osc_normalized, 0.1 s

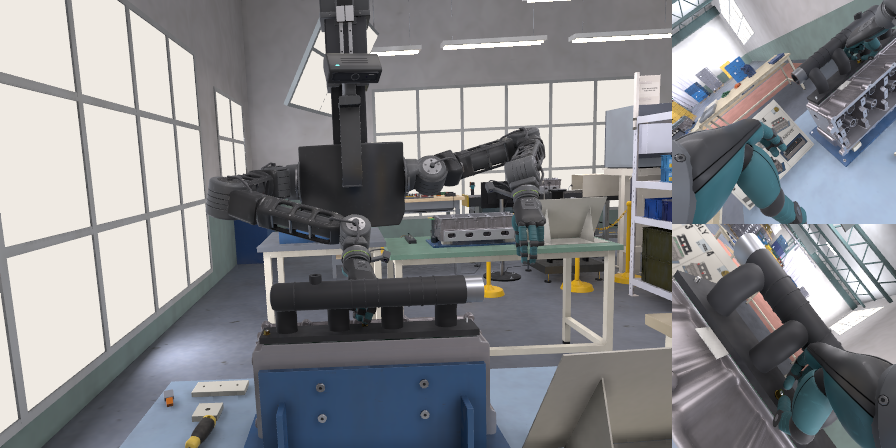R 624 -8 258, 28 -20 -94, 94 24 23, 4, tips 17 34 105, 18 61 108, 7 44 66, -10 41 59. L 430 397 348, 0 -1 -100, -99 17 0, 80, tips 15 1 124, 23 -95 125, 6 -95 126, -10 -40 66. Base. Camera 1544 -36 583, -99 -1 -12, -1 100 -5

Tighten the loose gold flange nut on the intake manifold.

[0.002, -0.003, 0.000, 0.005, 0.000, 0.016, 0.91, 0.000, 0.000, 0.000, 0.000, 0.000, 0.000, 0.000, 0.000, 0.000, 0.000, -0.002, 0.007, 0.000, 0.000, 0.000, 0.000, 0.000, 0.000, -0.67, 0.000, 0.000, 0.000, 0.000, 0.000, 0.000, 0.000, 0.000, 0.000, 0.000, 0.000, 0.000, -0.001, 0.001, 0.001]
